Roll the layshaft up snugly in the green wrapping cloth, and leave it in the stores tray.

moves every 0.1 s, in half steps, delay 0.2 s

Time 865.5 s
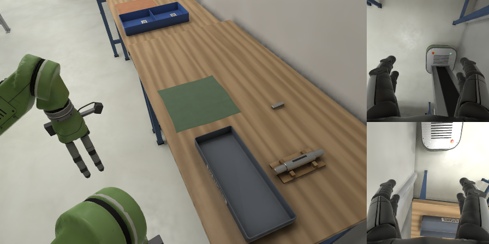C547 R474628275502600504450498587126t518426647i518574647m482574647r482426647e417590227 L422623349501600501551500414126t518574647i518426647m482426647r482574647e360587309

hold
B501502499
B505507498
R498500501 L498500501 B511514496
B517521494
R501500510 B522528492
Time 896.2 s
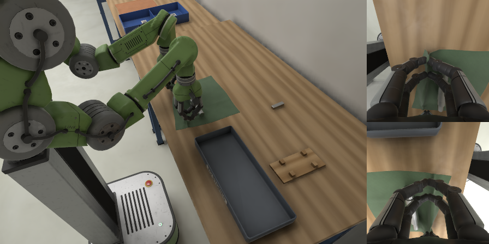C547 R492649400497600502406498466000t519496646i518505647m482504646r482495646e443598344 L476644444499600502594500535000t518505646i518491646m482493646r482506647e405607431

Rt500529480i500459467m500459468r500541468
hold
Rt500530480
hold
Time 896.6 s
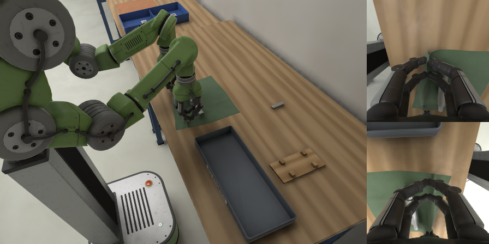C547 R492649400497600502406498466000t519496646i518505647m482504646r482495646e443598344 L476644444499600502594500535000t517505646i518491646m482493646r482506647e405607431

Rt500529480
Ri500460468m500460469r500540469
Ri500459467m500459468r500541468
Rt500530479m500459467r500541467
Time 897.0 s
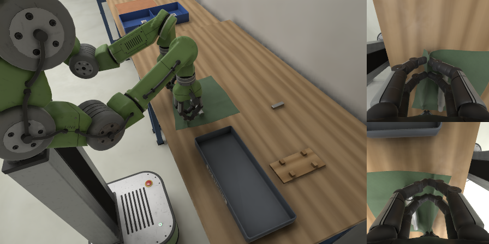C547 R492649400497600502406498466000t519496646i518505647m482504646r482495646e443598344 L476644444499600502594500535000t517505646i518492646m482493646r482506647e405607431

hold
hold
Ri500458466
Rm500458467r500542467
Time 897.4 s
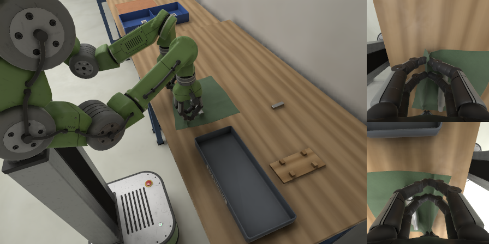C547 R492649400497600502406498466000t519496646i518505647m482504646r482495646e443598344 L476644444499600502594500535000t517505646i518492646m482493646r482506647e405607431

hold
Rm500459467r500541467
Ri500459467
Ri500458466
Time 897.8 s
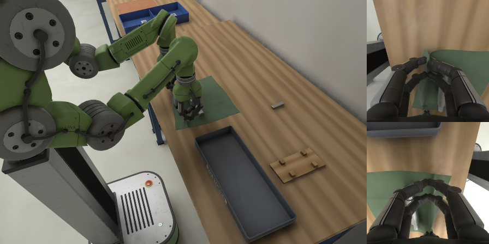C547 R492649400497600502406498466000t519496646i518505647m482504646r482495646e443598344 L476644444499600502594500535000t517505646i518492646m482493646r482506647e405607431

hold
hold
hold
hold
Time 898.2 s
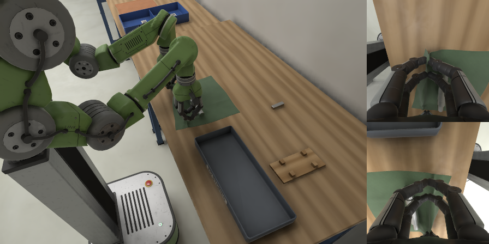C547 R492649400497600502406498466000t519496646i518505647m482504646r482495646e443598344 L476644444499600502594500535000t517505646i518491647m482493646r482506647e405607431

hold
hold
hold
hold
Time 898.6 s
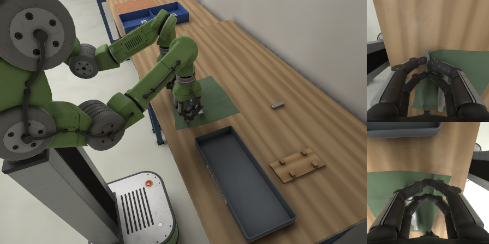C547 R492649400497600502406498466000t519496646i518505647m482504646r482495646e443598344 L476644444499600502594500535000t517505646i518491647m482493646r482506647e405607431

hold
hold
hold
hold
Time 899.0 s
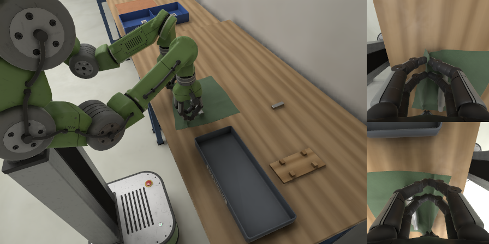C547 R492649400497600502406498466000t519496646i518505647m482504646r482495646e443598344 L476644444499600502594500535000t518505646i518491647m482493646r482506647e405607431

hold
hold
hold
hold
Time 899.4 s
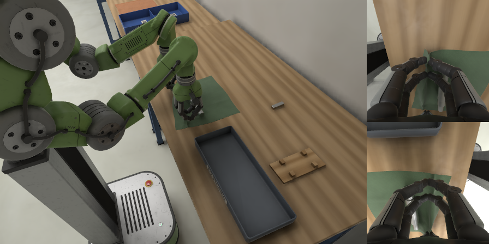C547 R492649400497600502406498466000t519496646i518505647m482504646r482495646e443598344 L476644444499600502594500535000t517505646i518491647m482493646r482506647e405607431

hold
hold
hold
hold
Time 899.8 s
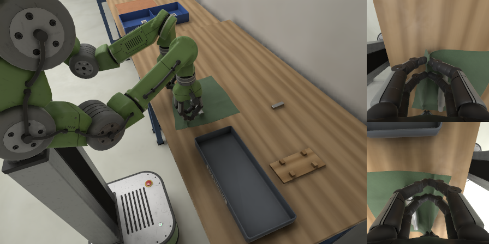C547 R492649400497600502406498466000t519496646i518505647m482504646r482495646e443598344 L476644444499600502594500535000t517505646i518492647m482493646r482506647e405607431

hold
hold
hold
hold
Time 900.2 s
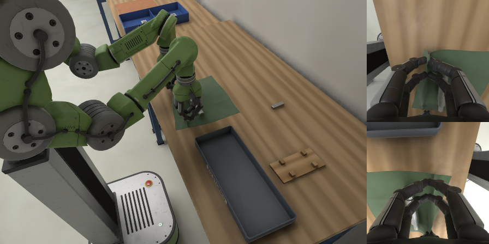C547 R492649400497600502406498466000t519496646i518505647m482504646r482495646e443598344 L476644444499600502594500535000t517505646i518491647m482493646r482506647e405607431

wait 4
Rt500497500i500490493m500490493r500508495
Rt500495500i500508499m500508499r500495500
Rm500508499
Rt500499500i500510501m500511501
Ri500512502m500513502
Ri500513501m500513501
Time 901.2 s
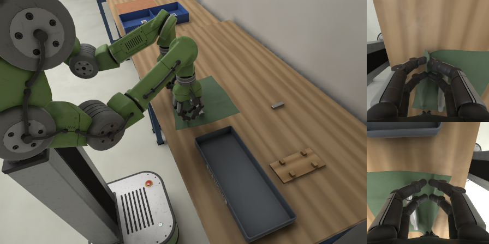C547 R492649400497600502406498466003t519491646i518510646m482511645r482492646e443598344 L476644444499600502594500535000t517505646i518491647m482493646r482506647e405607431

Ri500513501m500513501
Ri500513500m500514500
Ri500513500m500514500
Ri500512500m500511500
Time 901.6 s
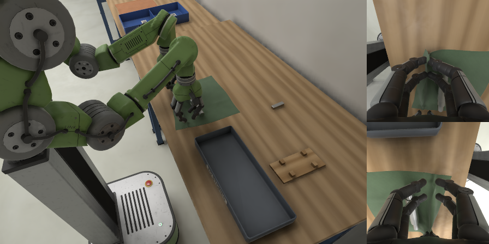C547 R492649400497600502406498466019t519490647i518525647m482526647r482491646e443598344 L476644444499600502594500535000t517505646i518491647m482493646r482506647e405607431

hold
hold
R497504499
R496508499
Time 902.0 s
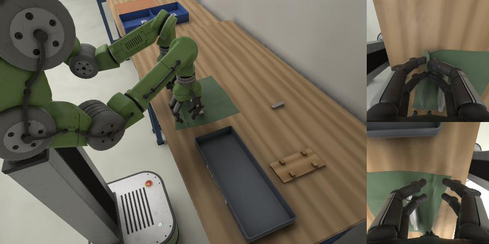C547 R492649400497600502406498466032t519490647i518538647m482539647r482491646e443598344 L476644444499600502594500535000t517505646i518491647m482493646r482506647e405607431

R492512501
R490514501
R492516502
R492518502
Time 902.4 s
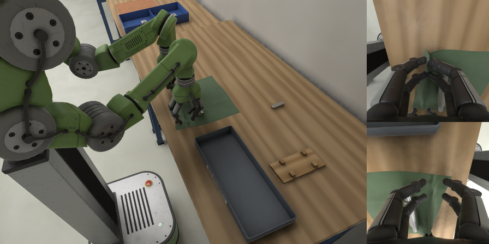C547 R491651400497600502406498466032t519490647i518539647m482539647r482491646e442598343 L476644444499600502594500535000t517505646i518491647m482493646r482506647e405607431

R492518501
R494516500
R494514500
R494510500
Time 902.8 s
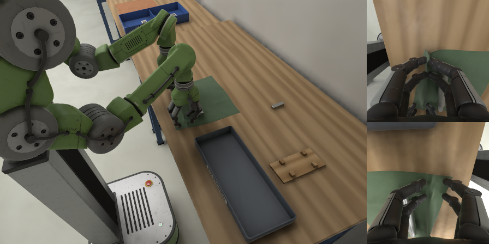C547 R490655400497600502406498466032t519490647i518539647m482539647r482491646e442600343 L476644444499600502594500535000t517505646i518491647m482493646r482506647e405607431

R496506499
Ri500501500
hold
hold
Ri500487500m500487500
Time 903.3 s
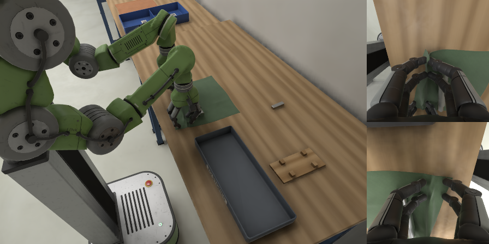C547 R489656401496600502406497466032t519490647i518538647m482539647r482491646e442601343 L476644444499600502594500535000t517505646i518491647m482493646r482506647e405607431

Ri500491502m500491502
Ri500491502m500491502
Ri500491502m500490502
Ri500489501m500489501
Ri500488500m500487500
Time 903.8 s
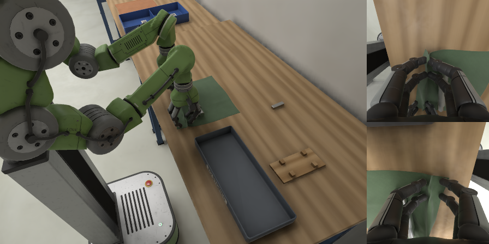C547 R489656401496600502406497466025t519490647i518531648m482531648r482491646e442601343 L476644444499600502594500535000t517505646i518491647m482493646r482506647e405607431

Ri500487499m500487499
Ri500487498m500487498
Ri500489498m500490498
hold
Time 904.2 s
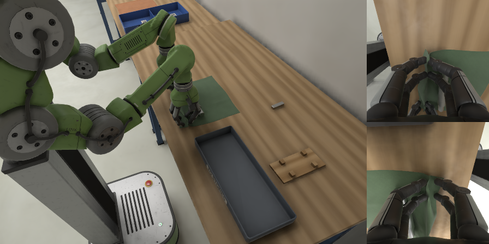C547 R489656401496600502406497466013t519490647i518519648m482518648r482491646e442601343 L476644444499600502594500535000t517505646i518491647m482493646r482506647e405607431

Ri500497500m500497500
hold
hold
hold
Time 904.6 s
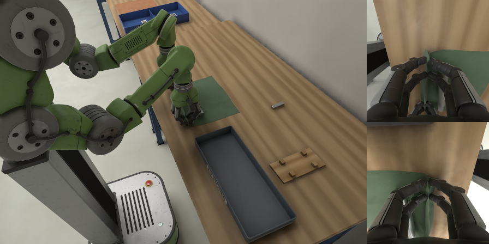C547 R489656401497600502406498466001t519491646i518508646m482508646r482491646e442601343 L476644444499600502594500535000t517505646i518491647m482493646r482506647e405607431

Rt500503499i500496498m500496498r500503499
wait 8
R499498496
R497492497
R499484498
R501482497
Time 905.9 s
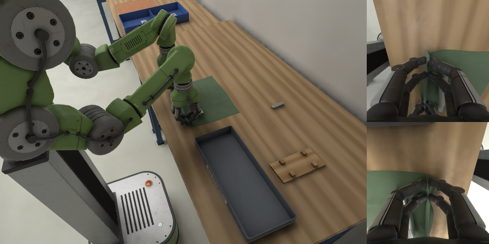C547 R489656401497600502406498466000t519492646i518508646m482507646r482491646e441601342 L476644444499600502594500535000t517505646i518491647m482493646r482506647e405607431

R501482497
R504484499
R506484498
R506484500
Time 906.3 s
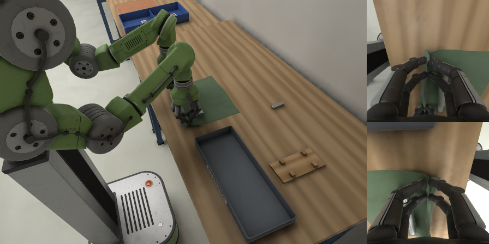C547 R489653400497600502406498466000t519492646i518508646m482507646r482491646e442600343 L476644444499600502594500535000t517505646i518491647m482493646r482506647e405607431

R504488499
R504490499
hold
hold
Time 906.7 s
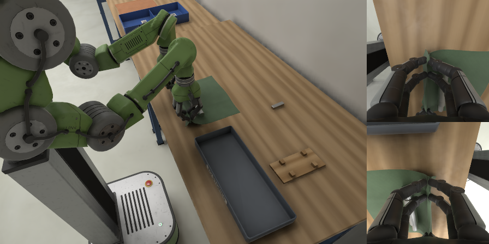C547 R491650400497600502406498466000t519492646i518508646m482507646r482491646e443598344 L476644444499600502594500535000t517505646i518491647m482493646r482506647e405607431

hold
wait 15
R502492499 L502494499
R506486500 L505488503
R509486503 L509484503
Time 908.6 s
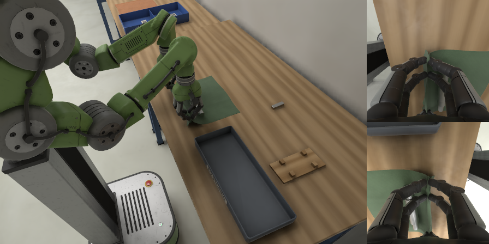C547 R491650400497600502406498466000t519492646i518508646m482507646r482491646e443598344 L476644444499600502594500535000t517505646i518491647m482493646r482506647e405607431

R513488507 L514486504
R517488507 L516486505
R519488507 L519486507
R517490507 L519488507
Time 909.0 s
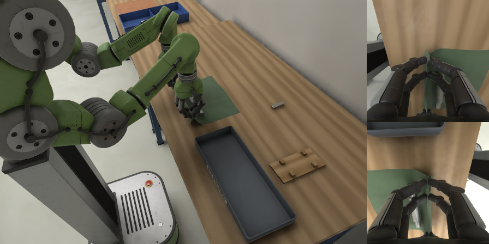C547 R493647401497600502406498466000t519492646i518508646m482507646r482491646e444597345 L478642445499600502594500535000t517505646i518491647m482493646r482506647e408606432

R517490507 L519492507
R519494507 L519494507
R521496508 L519496507
R521500506 L519502507
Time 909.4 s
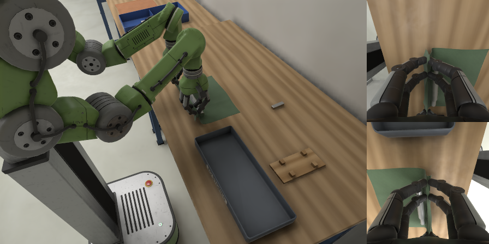C547 R498645403497600502406498466000t519492646i518508646m482507646r482491646e448596349 L483640446499600502594500535000t517505646i518491647m482493646r482506647e414605433

R519504507 L521504506
R519508507 L519508507
R519510507 L517510507
R516512505 L515512508
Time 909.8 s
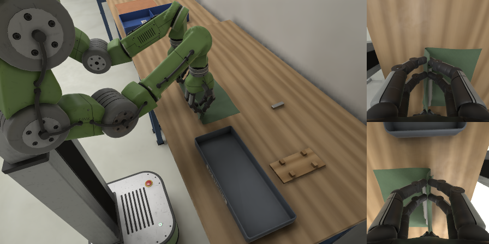C547 R503646405496600502406497466000t519492646i518508646m482507646r482491646e452596352 L488640448499600502594500534000t517505646i518491647m482493646r482506647e418605434

R513512507 L514512506
R512512505 L514510504
R513510502 L514508504
R511508501 L511508503
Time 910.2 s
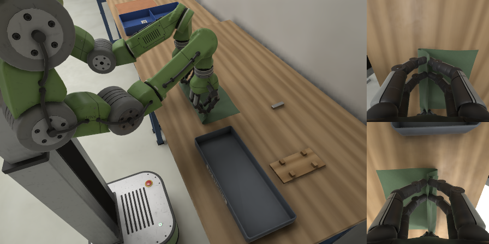C547 R507649406496600502406497466000t519492646i518508646m482507646r482491646e454596354 L491643449499600501594500535000t517505646i518491647m482493646r482506647e421606435

R507506502 L507506502
R503502501
L500500500
hold
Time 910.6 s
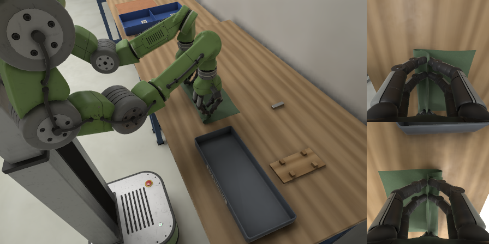C547 R509651407496600502406497466000t519492646i518507646m482507646r482491646e456597355 L494645450499600502594500535000t517505646i518491647m482493646r482506647e423606435

hold
hold
hold
hold
hold
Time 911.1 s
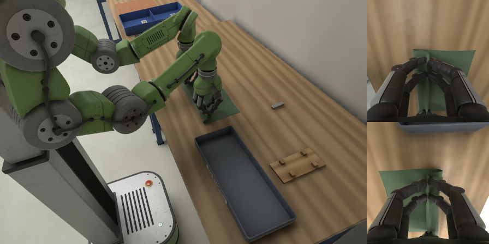C547 R509650407497600502406498466000t519492646i518507646m482507646r482491646e455597355 L494645450499600502594500535000t517505646i518491647m482493646r482506647e423606435

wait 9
R502502499 L502500499
R505504503 L504502501
R507504502 L505504503
R505504503 L506504505
R505504503 L507504502
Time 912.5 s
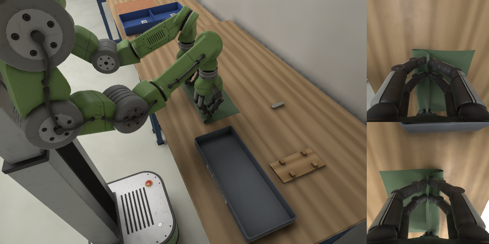C547 R510651408497600502406498466000t519492646i518507646m482507646r482491646e456597355 L495645450499600502594500535000t517505646i518491647m482493646r482506647e424606435

R505504503 L506504500
R506504500 L504504501
R506504500 L504504501
R504504501 L504504501
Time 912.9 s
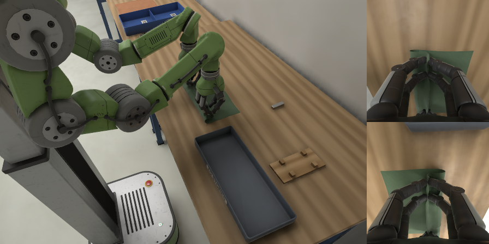C547 R511652408497600502406498466000t519492646i518507646m482507645r482491646e457597356 L497647451499600501594500535000t517505646i518491647m482493646r482506647e425606436

R504506501 L504504501
R504504499 L503502501
R501502497 L500502500
hold
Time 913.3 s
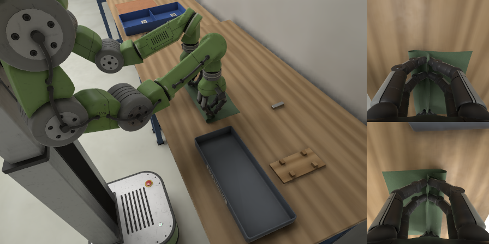C547 R513653409496600502406497466000t519492646i518507646m482506645r482491646e458597357 L498648452499600502594500535000t517505646i518491647m482493646r482506647e426607436

hold
hold
R502502499t500496500i500505501m500506501r500497500 L503500501t501468477
R506502500t500489500i500512501m500514501r500490500 L505500503t501478485i500534476m500533477r500467476
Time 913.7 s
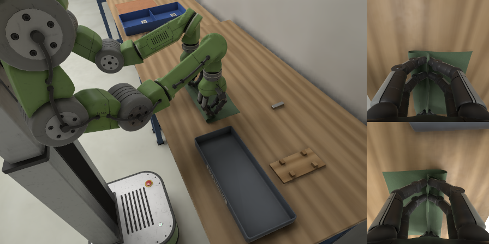C547 R513653409497600502406498466000t519492646i518507646m482506645r482491646e458597357 L498648452499600501594500535000t517505646i518491647m482493646r482506647e426607436

R509502501t500486500i500515501m500518501r500486500 L507502502t501498496i500510493m500509493r500492493
R508500504t500492500i500509500m500517501r500491500 L509502501t501513500i500491500m500490500r500511500
R505500503t500498500i500503500m500513501r500497500 L507498502t501515501i500487501m500486501r500514501
R504498501 L505494503t501514501i500485502m500485502r500516501
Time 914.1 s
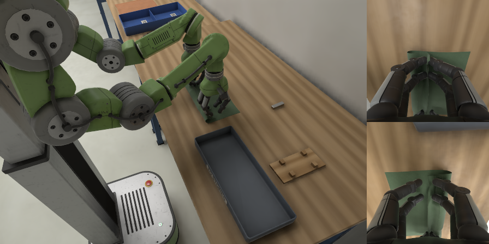C547 R515653409496600502406497466025t519479646i518520647m482520645r482479646e460597358 L500648452499600502594500535001t518509645i518492645m482492645r482508645e428607436

R504494501m500506501 L504492501t500505501i500493501m500488502r500507501
R503488501m500502501 L503488501i500499500m500492501
R503480501m500495500 L503482501i500501500m500498500r500499500
R501474502m500492500 L502478499t500499500m500503500
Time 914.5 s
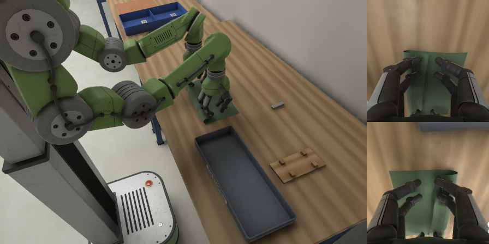C547 R516652410496600502406497466025t519480646i518520646m482528647r482480646e461596358 L501647453499600502594500535026t518521647i518479647m482476647r482521647e429606437

R500474500 L502474499
R500474500 L500474500m500503500
R502478499 L500478500
R502482499 L500484500
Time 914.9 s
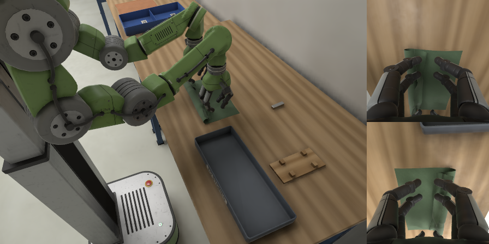C547 R516648410497600502406498466025t519480646i518520646m482521647r482480646e461594359 L501642453499600502594500535024t518520647i518480647m482479647r482520646e431604437

L500490500m500501500
R497496499
R497498499
hold
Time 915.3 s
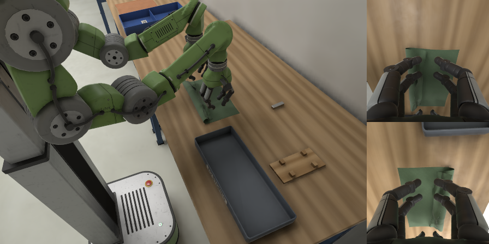C547 R517645410497600502406498466025t519480646i518520646m482520647r482480646e462593359 L502640453499600502594500535024t518520647i518480647m482480647r482520646e431603437

Rt500497500i500504500m500503500r500496500 Lt500502500i500497500m500497500r500502500
R501498497t500491500i500509500m500509500r500491500 L499498496t500508500i500492500m500492500r500508500
R505498494t500486500i500514500m500514500r500486500 L499496496503502497500
R507498489t500484500i500517500m500517500r500483500 L500496494505506496500r500505500
R510496484t500483500i500518500m500518500r500482500 L499494492507508496500
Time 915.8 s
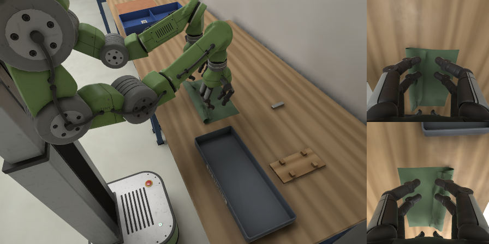C547 R517645410497600502406498466032t519476646i518524647m482524647r482476646e462593359 L502640453499600502594500535030t518523647i518477647m482477647r482523646e431603437

R515496481t500483500i500518500m500518500r500482500 L499492492511512494500
R517496482500502500500t500487500i500514500m500514500r500486500 L500492487515516493500
R517496482 L501490485518518492500
R519496481 L499490484520520491500
